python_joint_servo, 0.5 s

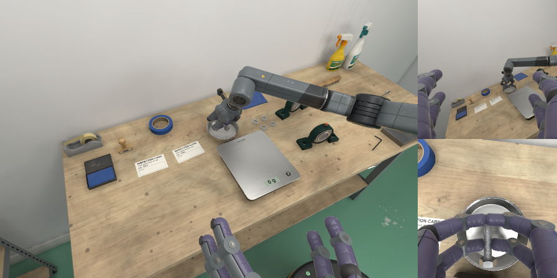R joints 49 39 -31 62 -147 78 -50, 814 -441 74, 34 -25 -91, -58 -81 0, 0, tips 22 -9 155, 22 5 155, -22 14 155, -22 -14 155. L joints 15 36 16 120 -79 68 -145, 562 166 519, 51 -86 -7, -82 -45 -35, 151, tips 22 88 176, 22 -88 176, -22 -88 176, -22 88 176. Torso joints 756. Camera 610 298 845, 21 -62 -76, -94 -33 0
right.servo_j([0.847, 0.682, -0.548, 1.079, -2.565, 1.359, -0.880])
right.gripper.move(0.000)
right.move_thumb(0.022, -0.009, 0.155)
right.move_index(0.022, 0.005, 0.155)
right.move_middle(-0.022, 0.014, 0.155)
right.move_ring(-0.022, -0.014, 0.155)
left.servo_j([0.262, 0.621, 0.276, 2.092, -1.377, 1.193, -2.524])
left.gripper.move(0.151)
left.move_thumb(0.022, 0.088, 0.176)
left.move_index(0.022, -0.088, 0.176)
left.move_middle(-0.022, -0.088, 0.176)
left.move_ring(-0.022, 0.088, 0.176)
torso.move(0.756)

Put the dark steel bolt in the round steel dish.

right.servo_j([0.827, 0.665, -0.561, 1.014, -2.569, 1.282, -0.891])
right.move_thumb(0.022, -0.003, 0.152)
right.move_index(0.022, -0.003, 0.150)
right.move_middle(-0.022, 0.006, 0.151)
right.move_ring(-0.022, -0.006, 0.151)
left.servo_j([0.261, 0.620, 0.278, 2.093, -1.376, 1.194, -2.524])
